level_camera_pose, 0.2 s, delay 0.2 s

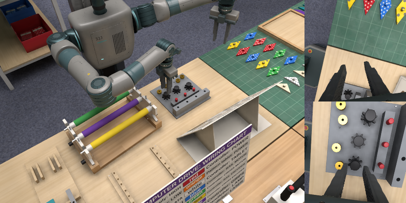R 16 979 915, 0 100 0, 57 0 -82, 38. L 304 843 1122, 0 100 0, 86 0 -51, 45. Base. Camera 1902, -4 76 65, 100 6 0
R504745479500600500557500418038 L576711531500600500586500449045 B500500500

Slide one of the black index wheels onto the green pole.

R504752479500600500557500418038 L576711530500600500586500449045
